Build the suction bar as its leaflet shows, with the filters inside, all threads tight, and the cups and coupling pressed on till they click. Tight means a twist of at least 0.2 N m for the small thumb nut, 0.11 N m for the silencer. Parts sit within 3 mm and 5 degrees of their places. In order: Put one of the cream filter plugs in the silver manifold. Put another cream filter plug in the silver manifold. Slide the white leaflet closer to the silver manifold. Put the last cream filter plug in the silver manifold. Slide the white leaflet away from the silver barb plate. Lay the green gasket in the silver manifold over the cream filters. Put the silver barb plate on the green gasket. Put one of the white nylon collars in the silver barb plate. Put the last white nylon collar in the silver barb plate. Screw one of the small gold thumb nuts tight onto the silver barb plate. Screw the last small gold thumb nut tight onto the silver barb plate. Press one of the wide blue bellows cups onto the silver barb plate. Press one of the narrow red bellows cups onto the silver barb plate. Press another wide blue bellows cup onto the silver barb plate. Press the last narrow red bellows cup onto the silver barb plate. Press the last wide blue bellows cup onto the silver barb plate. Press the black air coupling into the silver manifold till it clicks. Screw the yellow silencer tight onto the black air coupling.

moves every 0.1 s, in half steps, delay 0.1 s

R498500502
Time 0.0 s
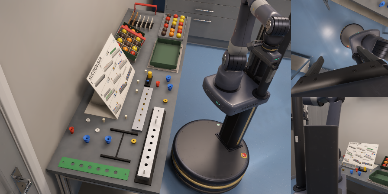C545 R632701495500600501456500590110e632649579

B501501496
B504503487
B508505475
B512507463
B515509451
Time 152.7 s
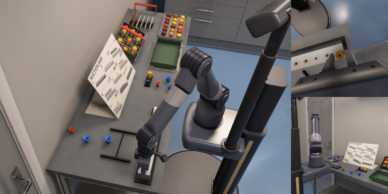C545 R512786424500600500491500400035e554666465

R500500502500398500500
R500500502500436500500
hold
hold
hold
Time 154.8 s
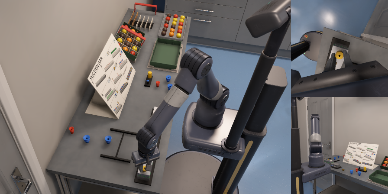C545 R512786424500600500405500468025e554666465

R502500500498602500500
R500500500498602500500
R500500500498602498500
R500500500498602500500
R500500500498600500500
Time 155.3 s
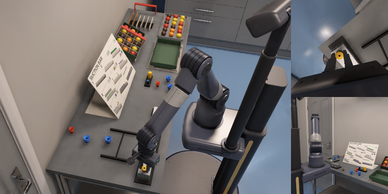C545 R512786424500600500420500560025e554666465

R500500500498602500500
R500500500498602500500
R500500500498602500500
R498500500498602500500
R498500500498602500500
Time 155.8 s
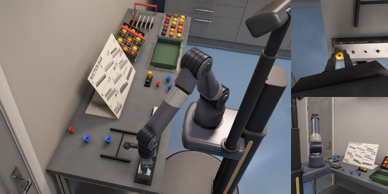C545 R512786424499600501504499600025e554666465

R498500500498602500500
R498500500498600500500
R498500502498602502500
R498500502498602502500
R498500502498602502500
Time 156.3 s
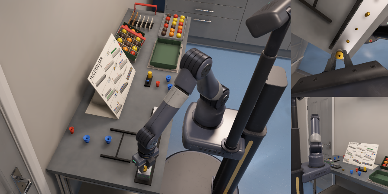C545 R512786424500600501584499555025e554666465

R500500502498602500500
R500500502498602500500
R500500502498602502500
R500500502500578502500
R500500502500538500500
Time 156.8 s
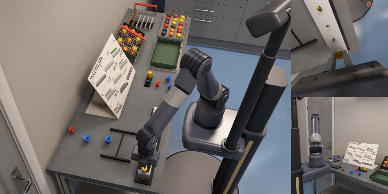C545 R512786424500600500592500462025e554666465

hold
hold
R500500502500498500515
R500500502500500500510
R500500502500500500500
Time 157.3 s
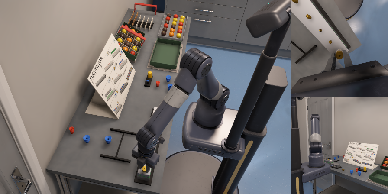C545 R512786424500600500585500447028e554666465

R500498502
R500498502500492500500
R500498502500458500500
R502498502500420500500
R502498502500402500500
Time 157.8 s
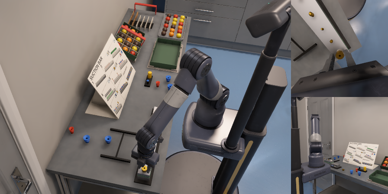C545 R512786424500600501591500459035e554666465

R500498502500400502500
R500498502500398502500
R502498502500396500500
R502500502500398500500
R500500502500400500500
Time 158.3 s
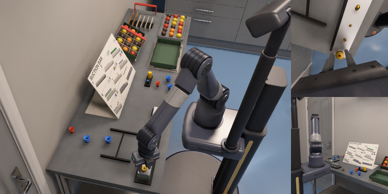C545 R512786424499600500586500551035e554666465

R500498502502398500500
R500498502502398500500
R502500500500398500500
R500500502500398500500
R500498502500400500500
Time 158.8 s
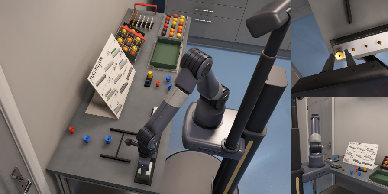C545 R512786424499600500508500600035e554666465

R500498502500400500500
R502498502500398500500
R502498502500398502500
R502498500500398502500
R500498500500398500500
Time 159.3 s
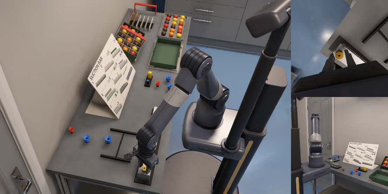C545 R512786424499600499423500564035e554666465

R500500502502400500500
R500500502502398500500
R502498502500398500500
R502498502500400500500
R502498502500398502500
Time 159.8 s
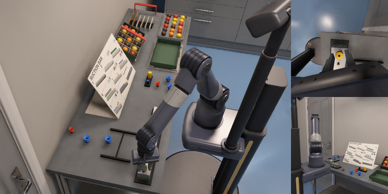C545 R512786424500600500404500473035e554666465

R500498502500398502500
R500498502500398500500
R500498502500398500500
R500500502500400500500
R502498502500398500500
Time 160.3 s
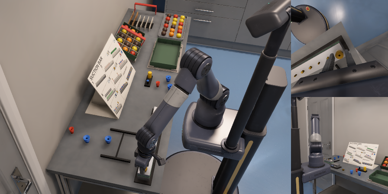C545 R512786424501600500467500406035e554666465

R502498502500398500500
R500498500500406502500
R500500500500442502500
R500500502500480500500
hold
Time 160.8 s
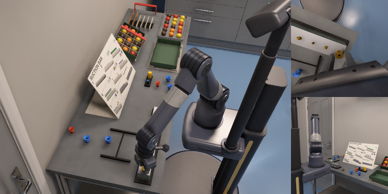C545 R512786424500600500547500412035e554666465

R500498502
R502498502500500500480
hold
hold
hold
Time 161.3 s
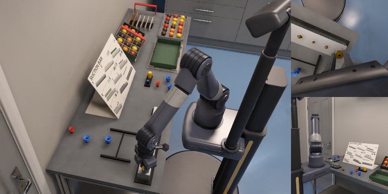C545 R512786424500600501548500413025e554666465

R500498502498508500500
R500498502498546500500
R500498502500588500500
R500498502500606500500
R500498502498606500500
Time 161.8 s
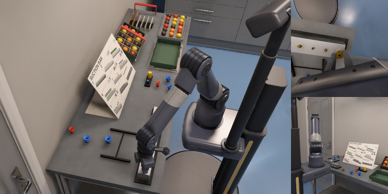C545 R512786424500600500516500401025e554666465

R500498502498608500500
R498498502498608500500
R498498502498608500500
R498498502498608500500
R498498502500608500500
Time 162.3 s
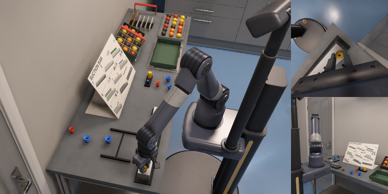C545 R512786424500600500424500435025e554666465

R498498502500608500500
R498500502498610500500
R498500502498610500500
R498500502500610500500
R499500504500608500500
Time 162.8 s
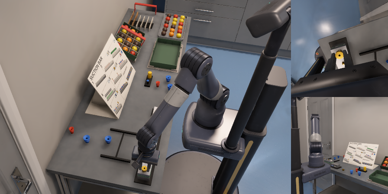C545 R512786424500600499405500532025e554666465

R499500504498608500500
R501500504498610500500
R501500504500608500500
R501500504500608500500
R501500504498610500500
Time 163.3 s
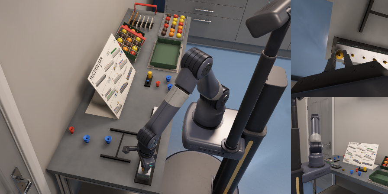C545 R512786424499600500478500598025e554666465

R501500504498608500500
R501500504498608500500
R501500504500610500500
R501500504500608500500
R500500502498608500500
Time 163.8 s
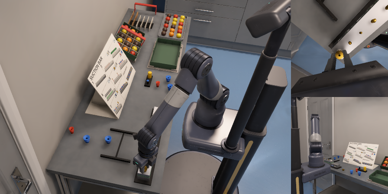C545 R512786424499600500572500569025e554666465

R500500502498608500500
R500500502498610500500
R500500502500610500500
R500500502500602498500
R500500502500562500500
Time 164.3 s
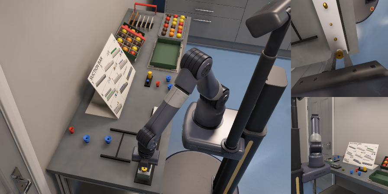C545 R512786424500600501596500473025e554666465

hold
R502500502500504500500
hold
R502500502500500500514
R502500502500500500511
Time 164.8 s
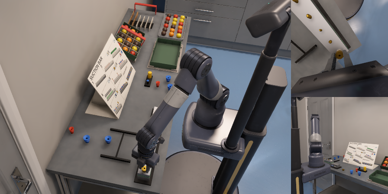C545 R512786424500600501585500448024e554666465

R500498502
hold
R500498502498492500500
R500498502500454500500
R500498502500412500500
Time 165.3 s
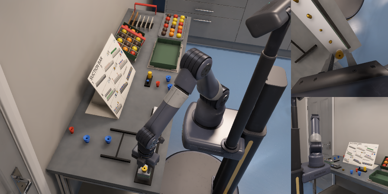C545 R512786424500600500586500449035e554666465

R502500500500394500500
R502500502500394502500
R500498502500392502500
R500498502500392500500
R500500502500390500500
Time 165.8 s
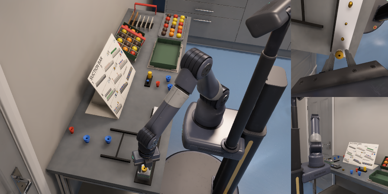C545 R512786424499600500592501539035e554666465

R500500502502390500500
R500498502502392500500
R500498502500392500500
R500498502500392500500
R502498502500392500500
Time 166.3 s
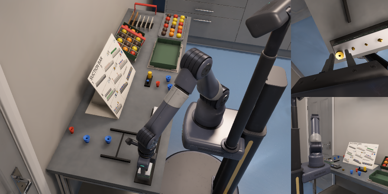C545 R512786424499600500513500599035e554666465

R502500502500392500500
R500500502500392502500
R500498502500392502500
R502498502500392500500
R502498502502390500500
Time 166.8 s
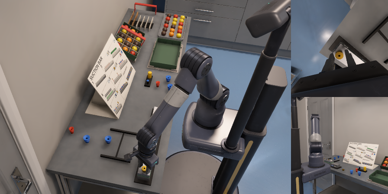C545 R512786424499600499423500563035e554666465

R500500502502392500500
R500500502500392500500
R500498502500390500500
R502498502500390502500
R502498502500392502500
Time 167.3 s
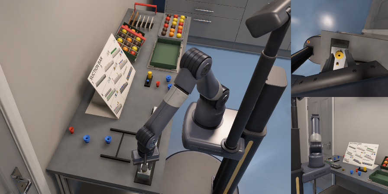C545 R512786424500600500406500465035e554666465

R500498502500392500500
R500500502500392500500
R500500502500392500500
R502498502500392502500
R500498502500392502500
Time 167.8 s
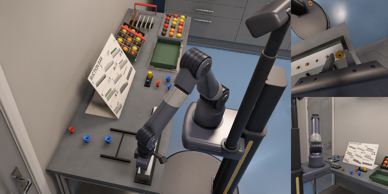C545 R512786424501600500481500402035e554666465

R500498502500400500500
R500500502500438500500
hold
hold
R502498502500500500500
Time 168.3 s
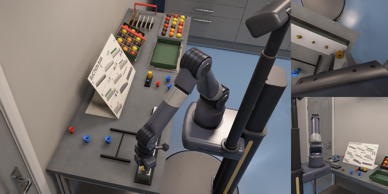C545 R512786424500600500548500412035e554666465

R502498502500500500480
hold
hold
hold
R501498504500508500500
